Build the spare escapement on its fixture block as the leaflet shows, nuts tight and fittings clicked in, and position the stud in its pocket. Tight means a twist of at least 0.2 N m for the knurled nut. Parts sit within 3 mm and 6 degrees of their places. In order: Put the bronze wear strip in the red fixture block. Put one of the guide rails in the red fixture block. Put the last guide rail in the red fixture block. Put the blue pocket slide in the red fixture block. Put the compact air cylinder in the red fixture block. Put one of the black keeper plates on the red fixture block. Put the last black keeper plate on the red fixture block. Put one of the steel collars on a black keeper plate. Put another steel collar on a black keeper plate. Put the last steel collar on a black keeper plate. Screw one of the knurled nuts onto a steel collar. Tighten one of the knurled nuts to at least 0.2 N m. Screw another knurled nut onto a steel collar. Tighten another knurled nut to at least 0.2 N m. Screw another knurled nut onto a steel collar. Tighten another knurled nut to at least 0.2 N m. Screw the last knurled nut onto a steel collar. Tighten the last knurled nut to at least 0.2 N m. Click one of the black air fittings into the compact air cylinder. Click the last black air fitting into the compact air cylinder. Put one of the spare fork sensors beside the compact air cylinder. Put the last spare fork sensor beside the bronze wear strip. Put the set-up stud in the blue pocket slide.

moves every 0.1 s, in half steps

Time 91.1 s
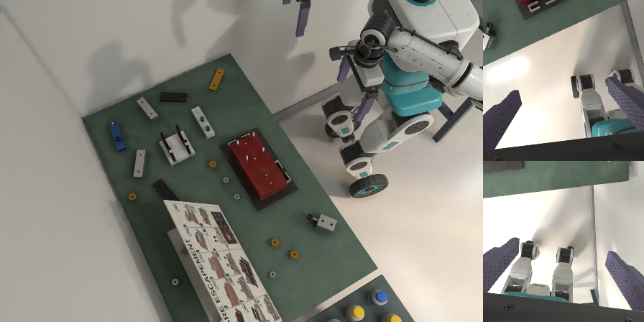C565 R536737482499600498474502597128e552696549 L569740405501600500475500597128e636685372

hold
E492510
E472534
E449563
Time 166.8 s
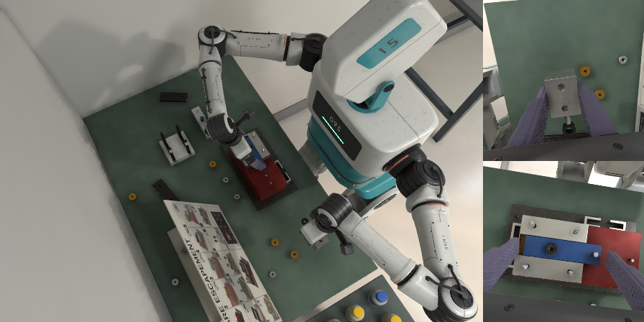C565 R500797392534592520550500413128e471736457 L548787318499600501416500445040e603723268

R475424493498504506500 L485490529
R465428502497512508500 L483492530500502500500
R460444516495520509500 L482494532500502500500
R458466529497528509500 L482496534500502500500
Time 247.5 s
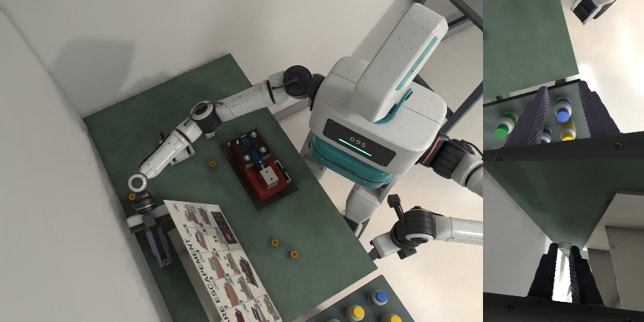C565 R435811305530545416594502535018e464774414 L588780307500600498593501537045e665713300

R484488550504498502500
R484488550504498502500
R485486549504500502500
R487486550504500502500
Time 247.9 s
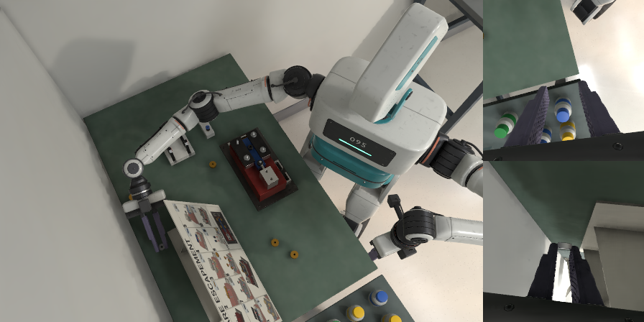C565 R431808316530548418594503535018e462772423 L588780307500600498593501537045e665713300

R488486552
R492486553503498500500
R498484551503498500500
R502482550
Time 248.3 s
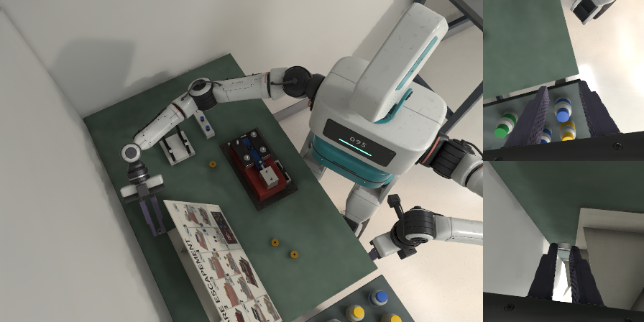C565 R430805327530550419593502536018e462769433 L588780307500600498593501537045e665713300

R508482550
R511482550e502476552
R514482550499498499500
R516482550499496499500
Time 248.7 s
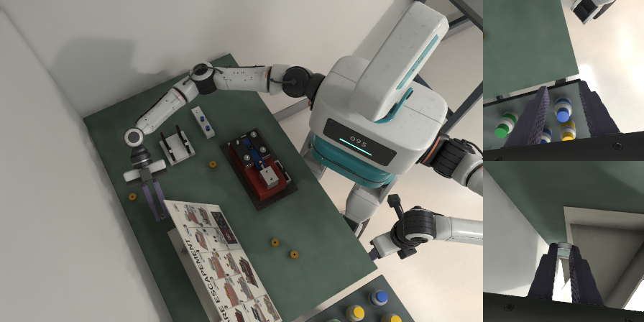C565 R433801339531550419593502536018e462765445 L588780307500600498593501537045e665712300

R516480550
R514478550499498499500
R514480550
R514482547499496499500
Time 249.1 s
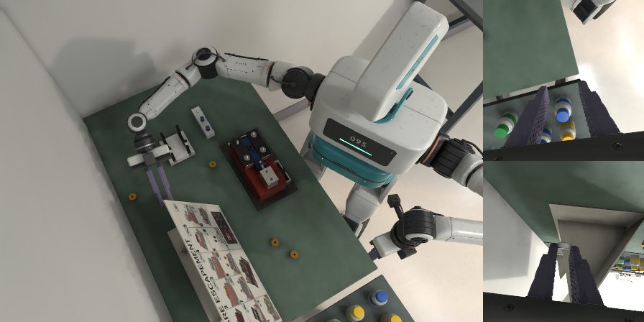C565 R436796350532549419593502537018e465759456 L588780307500600498593501537045e665712300

R512482543
R511484536499498499500
R509488527
R508494520
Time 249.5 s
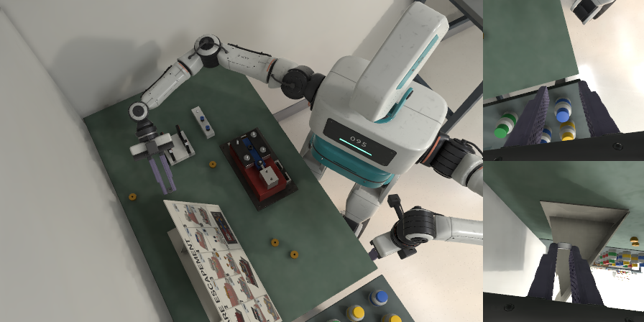C565 R438793357533548419592502539018e467752463 L588780307500600498593501537045e665712300

R504496510
hold
hold
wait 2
R500500497 B500500498
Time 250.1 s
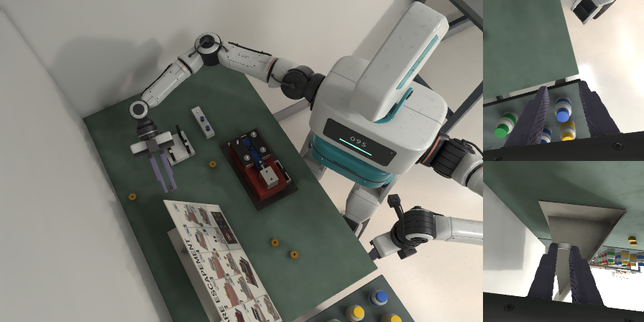C565 R438793358533548419592502539018e467751464 L588780307500600498593501537045e665712300

R502500496500498500500 L497500500 B500500496
R502500496 L494500500500502500500 B500500495
R502502493 L494500500 B501500494
R505500490499498501500 L496500501 B501500492
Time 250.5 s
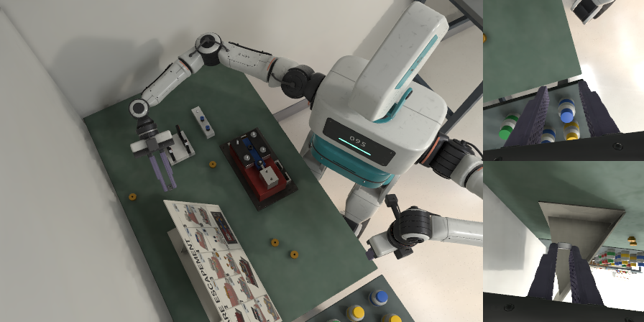C565 R438793359533548419592502538018e468752465 L586780307500600498594501535045e662712299

R506500486 L494500500 B501500490
R506500483500496500500 L494500500500502500500 B500500488
R506500480 L496500501 B500500487
R509500477500496500500 L496500501500502500500 B501500485
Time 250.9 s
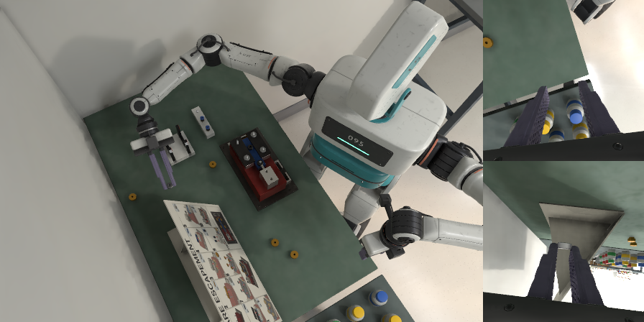C565 R437793361532548418593502537018e469755466 L581780307500600498595500531045e657712296

R510500476500494500500 L496500501 B502500484
R509500470500494500500 L494500500 B501500483
R512500467500494500500 L494500500500502500500 B501500482
R513498465500494500500 L496500502 B501500480
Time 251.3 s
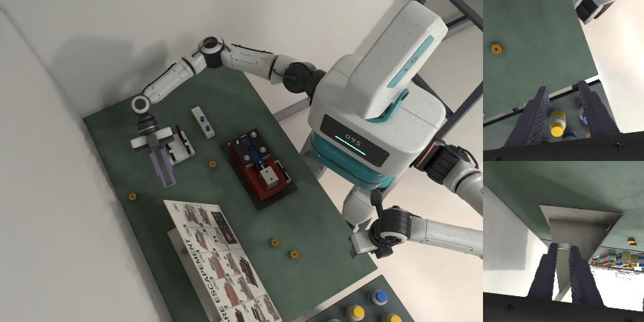C565 R437793362531548418593502537018e470759468 L575780308500600498597500525045e650711292

R512500462500494500500 B501500479
R513502461500492500500 L497500500 B501500479
R514500457500492500500 L497500500 B502500479
R515500456500492500500 L497500500 B502500478
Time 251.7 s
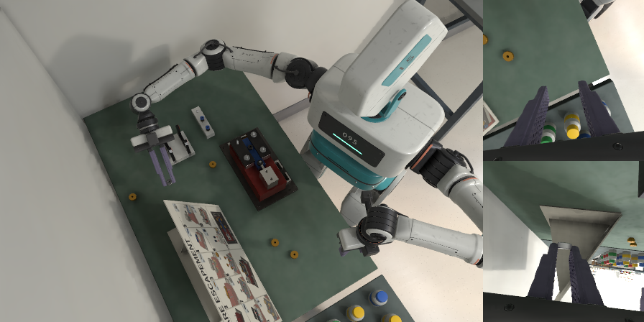C565 R437793363531548418593502536018e470763468 L567780309500600498598500518045e641711288

R514500455500492500500 L497500500500502500500 B501500477
R513500455500492500500 B501500476
R515500454500492500500e485506462 L499500502 B501500476
R517500451500492500500 B502500476
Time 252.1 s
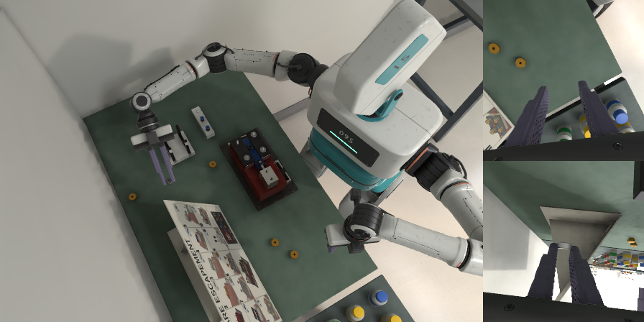C565 R437793364530548418594502535018e472766468 L559780311500600498600500510045e632711284

R516498451500492500500 B502500476
R515500450500490500500 B502500476
R516500451499490502500 B501500477
R515500451499490502500 B501500477
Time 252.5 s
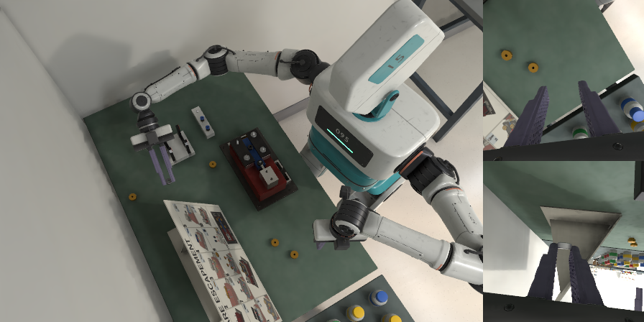C565 R436793364530548418593502535018e473768466 L552780313500600498600500502045e622711281

R516500451500492500500 B501500477
R515500451500492500500 L501500498 B502500478
R515500454500492500500 B502500479
R514500453500492500500 L503500499 B501500480
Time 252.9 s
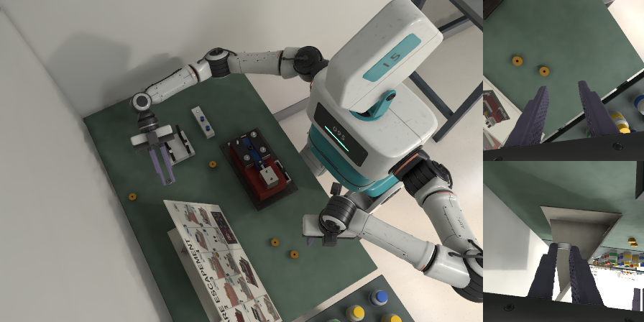C565 R436793364530548417594502535018e474769464 L545780315500600498600500496045e613712279

R514500456500492500500 L503500499500498500500 B501500481
R515498458500492500500 B501500482
R513500460500492500500 L501500498 B501500483
R512502462500494500500 L503500499 B501500484
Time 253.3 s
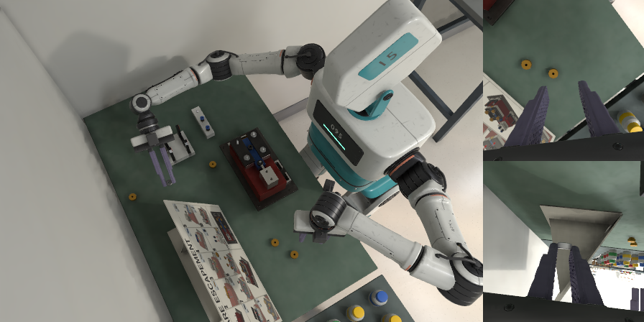C565 R437793363531548418593502536018e475769461 L540780318500600498600500491045e606712278

R510500465500494500500 L505500498 B501500485
R511500468500494500500 L503500497500498500500 B501500487
R509500469500494500500 L503500497 B501500488
R508498471500494500500 L505500498 B500500490
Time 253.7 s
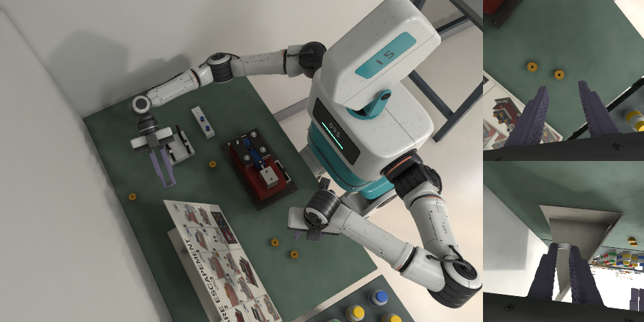C565 R437793362531548418593502537018e476769459 L537780319500600498599500488045e601712277

R507498475 L505500498500498500500 B500500492
R507500479500496500500 L505500498 B500500493
R506500483 L505500498 B501500495
R505500485500498500500 L505500497 B501500497
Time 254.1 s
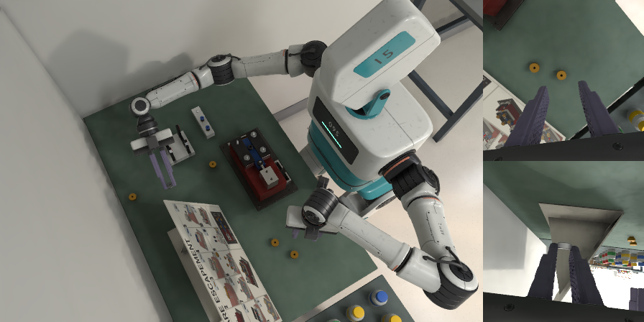C565 R438793360532548418593502538018e476769456 L536780320500600498599500486045e600712276

R502500488 L505500497500498500500
R501500490500498500500 L505500497
R503500492
L501500498
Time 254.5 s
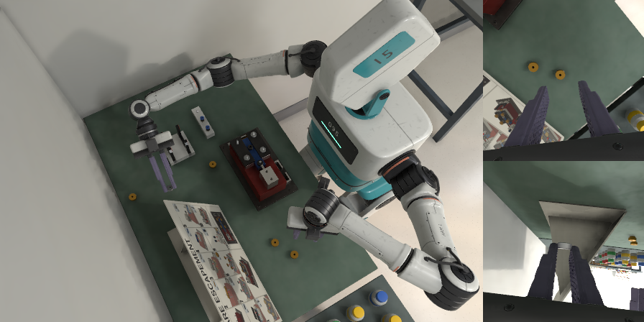C565 R438793358533548419592502539018e476768454 L537780319499600498599500487045e600713276

R501500498 L501500498
hold
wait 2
R500498500 L500498500
R500486500e500486500 L500486500e500486500
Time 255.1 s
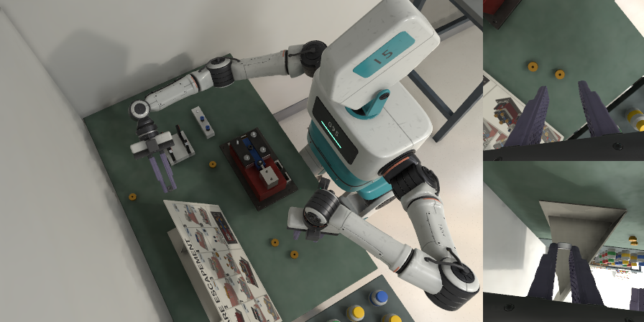C565 R438793358533548419592502538018e476768454 L537780319500600498599500487045e601713276

R500470500e500470500 L500470500e500470500
R500458500e500460500 L500460500e500460500
R500460500e500460500 L500460500e500460500
R500470500e500466500 L500470500e500466500
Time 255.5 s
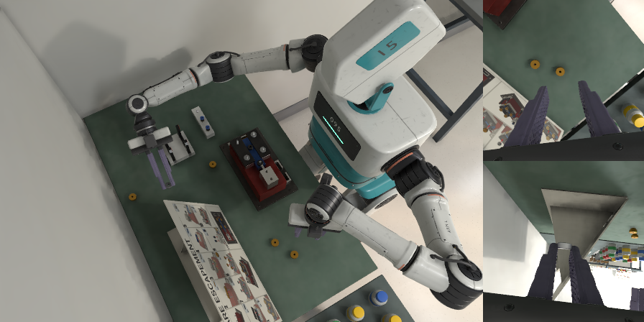C565 R438785358533548419592502538018e476760454 L537772319499600498599500487045e601705276

R500486500 L500486500
hold
hold
hold
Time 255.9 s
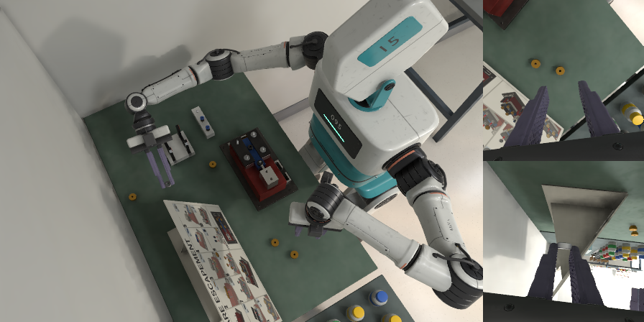C565 R438783358533548419592502538018e476758454 L537771319500600498599500487045e601703276

hold
R515498511500498500500
R530496523498494499500
R543496535498490499500
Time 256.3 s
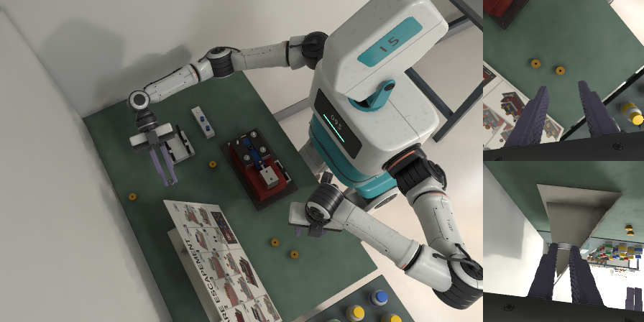C565 R441783360534547419592502540018e476760458 L537770319500600498599500487045e601703276

R553496543498486499500
R557494544496486499500
R559492545497486497500
R560492547499486497500
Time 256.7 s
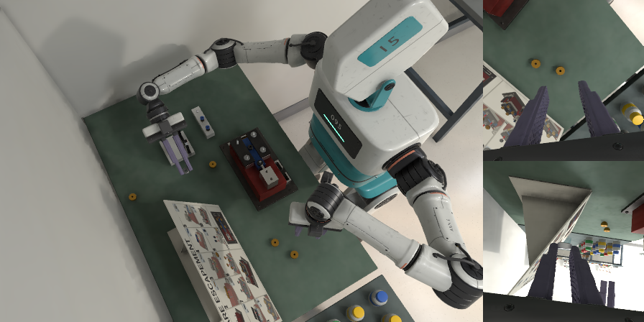C565 R453781370542546422587503548018e480763470 L537770319500600498599500487045e601703276

R560494547499486497500
R558496547499486497500e520496549
R558496547497486497500
R558496547497486497500
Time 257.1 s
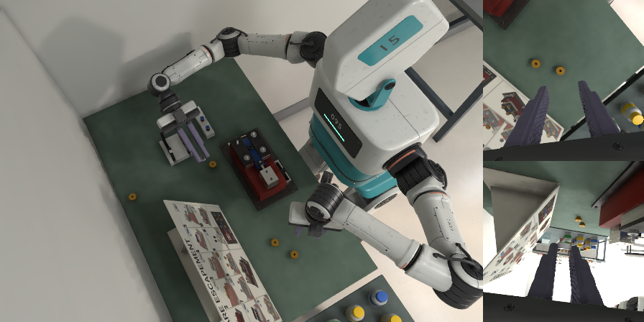C565 R467780381550544426582502557018e484762482 L537770319499600498599500487045e601703276

R556496546499486497500
R556496546498486499500
R558498547498486499500
R556504546499488497500
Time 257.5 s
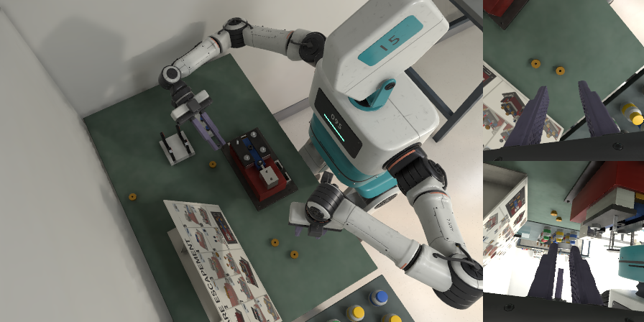C565 R479780391557543430576503564018e490762492 L537771319500600498599500487045e601703276

R553510543499490497500
R548518535499492497500
R540524526
R528524518
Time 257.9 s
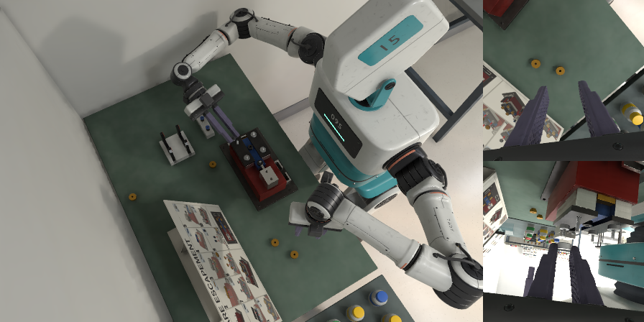C565 R490783399561541433573502568018e495760500 L537770319500600498599500487045e601703276

R519520513500498500500
hold
R501502503
hold
